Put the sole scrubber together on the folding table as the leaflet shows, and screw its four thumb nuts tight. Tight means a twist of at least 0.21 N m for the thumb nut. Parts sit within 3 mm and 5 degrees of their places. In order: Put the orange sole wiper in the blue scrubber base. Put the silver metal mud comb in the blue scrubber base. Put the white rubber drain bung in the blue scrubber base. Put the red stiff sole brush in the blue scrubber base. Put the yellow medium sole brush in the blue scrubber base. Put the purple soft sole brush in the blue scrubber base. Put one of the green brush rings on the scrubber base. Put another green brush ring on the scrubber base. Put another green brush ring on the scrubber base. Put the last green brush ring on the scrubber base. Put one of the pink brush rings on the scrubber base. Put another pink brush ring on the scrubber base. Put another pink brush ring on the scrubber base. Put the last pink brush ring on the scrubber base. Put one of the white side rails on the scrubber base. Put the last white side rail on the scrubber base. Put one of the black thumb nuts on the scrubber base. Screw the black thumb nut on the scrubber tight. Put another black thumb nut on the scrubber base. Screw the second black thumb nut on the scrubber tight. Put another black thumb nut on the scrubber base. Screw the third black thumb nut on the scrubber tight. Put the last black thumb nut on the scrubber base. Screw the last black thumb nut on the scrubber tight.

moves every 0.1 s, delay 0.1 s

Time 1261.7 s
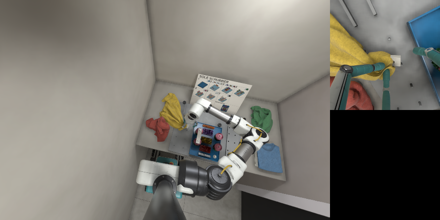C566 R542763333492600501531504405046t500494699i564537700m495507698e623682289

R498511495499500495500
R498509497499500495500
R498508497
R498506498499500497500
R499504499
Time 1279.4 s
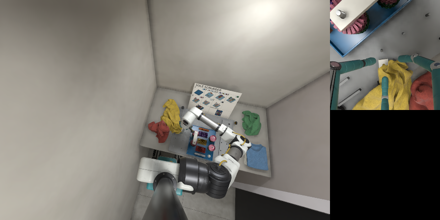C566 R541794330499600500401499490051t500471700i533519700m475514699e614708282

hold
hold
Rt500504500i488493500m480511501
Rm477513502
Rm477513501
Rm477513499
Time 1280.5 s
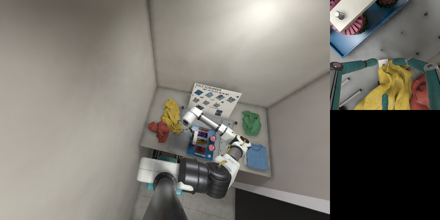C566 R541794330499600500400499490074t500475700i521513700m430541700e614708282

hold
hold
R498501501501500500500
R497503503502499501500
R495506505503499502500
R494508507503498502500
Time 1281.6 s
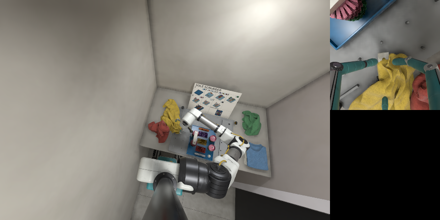C566 R538800336493600507401494486077t500475700i521513700m426543700e613710281

R493513506504498503500
R495511504
R496510502
R498508500
R498507500
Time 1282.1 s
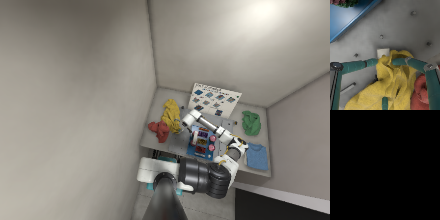C566 R536805338491599510402492484077t500475700i521513700m426543700e612712280

hold
hold
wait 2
R499497499
R499496499
R499494499
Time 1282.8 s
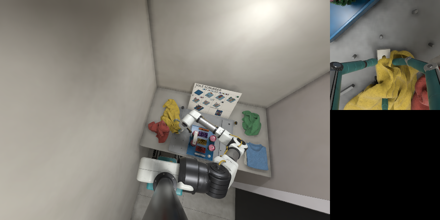C566 R536806338490599511402492484077t500475700i521513700m426543700e612712280

R500494499
hold
R499497499
hold
hold
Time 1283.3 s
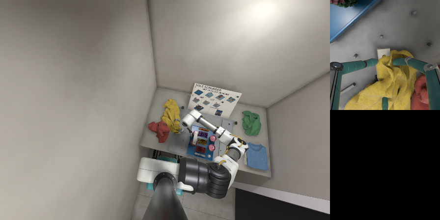C566 R536805338490599511402492484077t500475700i521513700m426543700e612712280

hold
Rt500509500i494496500
hold
hold
hold
hold
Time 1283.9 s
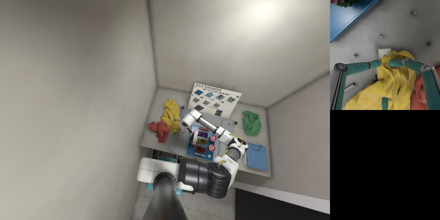C566 R536805338491599511402492484067t500484700i516509700m426543700e612712280

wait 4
R499500499
R499501499
R499502499
R499503500t500501500
Rt500502499
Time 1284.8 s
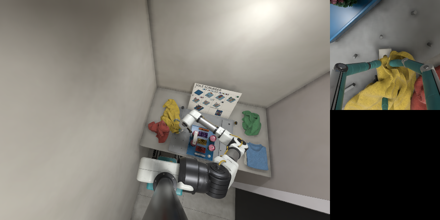C566 R536805338491599511402492484067t500484700i516509700m426543700e612712280

hold
hold
hold
Rt500500501
Ri482490494
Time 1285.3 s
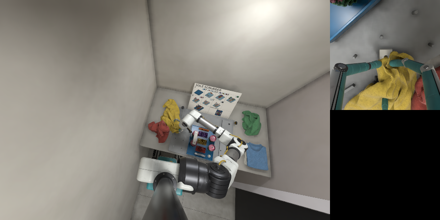C566 R536806338491599511402492484066t500485699i516509700m426543700e612712280

Rt500517496i480488492
Rt500519495
Rt500520494
R499499499t500518495
Rt500513496
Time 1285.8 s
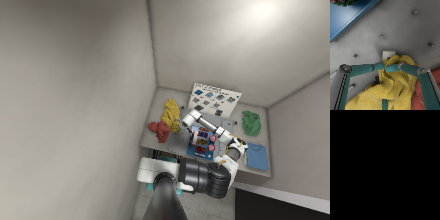C566 R536806338490599511402492484053t500495699i501507695m426543700e612712280

Rt500509497
hold
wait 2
R500498498499500499500
R500497497
R501496495498500498500
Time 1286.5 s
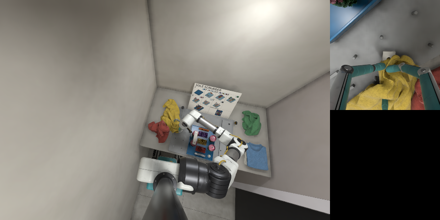C566 R536806337491599510402493484053t500495699i501508696m426543700e612712280

R503496494497500497500
R505496493496500497500
R505496492496500497500
R506497491496500497500
R506497491497500497500
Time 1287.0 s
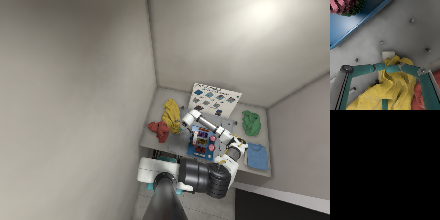C566 R538805334494600505401495485053t500495699i501508696m426543700e612712280

R506498492497500497500
R507499493497500497500
R506500493497500498500
R506500493498500498500
R505500494498500498500
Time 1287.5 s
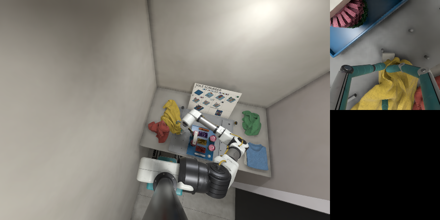C566 R541804331498600501401498485054t500495699i501508696m425543700e613711280

R504500495m501499500
R503500496
R502500496499500499500
hold
hold
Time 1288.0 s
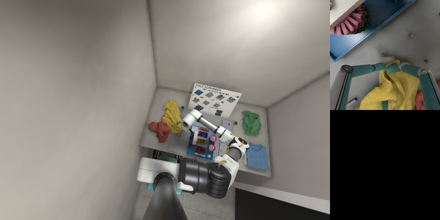C566 R543805330499600500401499485055t500495699i501508695m423544699e613711280

hold
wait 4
R500499498501500500500
R500499498502500501500
R501499498503500503500
R501499497505500504500e512494489
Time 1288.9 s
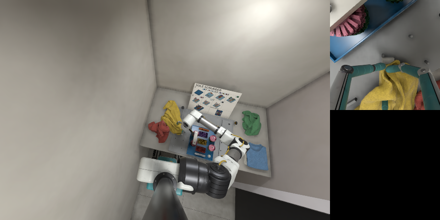C566 R543805330498600501401499484055t500495699i501508695m423544699e614711279

R500499497506500505500
R500499496507500506500
R499499496507500506500
R499499497506500505500
R499498497506500504500
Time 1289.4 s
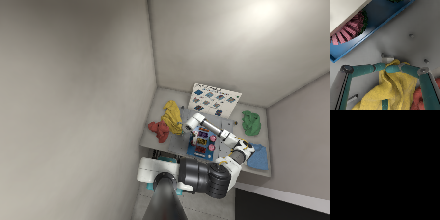C566 R543805330490599511402492484053t500495699i501508695m425543700e619708273

R499498498505500504500
hold
R500498498503500502500
hold
R499499499
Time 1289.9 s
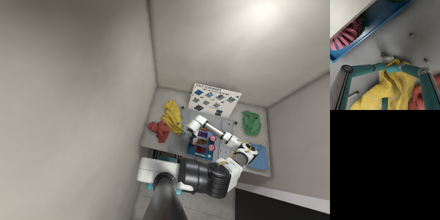C566 R543804330487598516402489484053t500495699i501508695m426543700e621708269

hold
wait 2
Rm513493502
Rm517491503
Rm516491502
Rm512493500
